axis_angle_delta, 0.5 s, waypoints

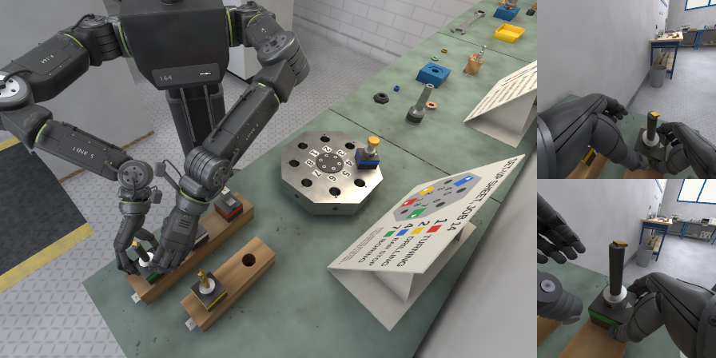R 625 -151 81, 45 33 -83, 59 -81 0, 46, tips 13 10 104, 18 69 105, 3 69 105, -11 65 102, -23 66 92. L 645 -99 167, -13 -54 -83, -97 23 0, 69, tips 13 2 105, 17 -80 105, 3 -80 105, -10 -81 103, -22 -79 90. Base. Camera 957 53 720, -62 15 -77, 23 97 1

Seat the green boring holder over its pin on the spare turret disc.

right position: 0.5 -0.4 0.4; rotation: 0.02 0.00 1.00 20.7; gripper: 3.1; thumb: 0.3 4.1 -1.3; index: 0.0 -2.6 -0.6; middle: 0.0 -1.4 -0.3; ring: 0.1 -0.7 -0.1; little: 0.0 -0.2 0.0
left position: 0.0 -0.1 -0.1; gripper: 7.0; thumb: 0.0 0.0 0.0; index: 0.0 0.0 0.0; middle: 0.0 0.0 0.0; ring: 0.0 0.0 0.0; little: -0.1 -0.2 -0.1
base: 0.0 0.0 0.0
